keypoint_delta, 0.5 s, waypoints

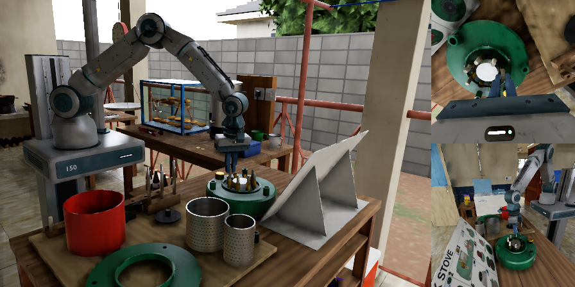R 59 348 977, -3 99 10, -96 0 -27, 9. Camera 1279, 1 26 97, 100 -2 0

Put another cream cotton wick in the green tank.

R500520500512499504488499497
